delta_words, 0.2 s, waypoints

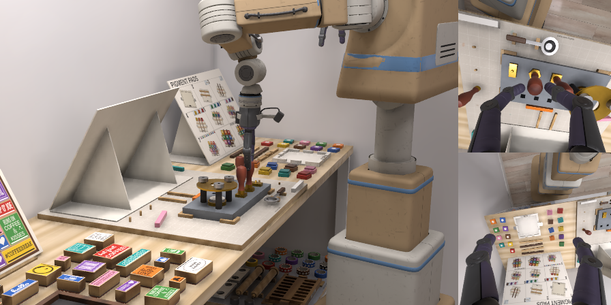R 317 139 2069, 0 100 0, -56 0 -83, 126, tips 0 -74 146, 0 74 147. L 55 426 1673, 0 100 0, -15 0 -99, 32, tips 0 25 146, 0 -24 147. Base. Camera 540, 0 23 97, 100 -1 0

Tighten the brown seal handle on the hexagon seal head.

R right 0 L down 1 ccw 31 open 1t500500500i500501500 B500500500
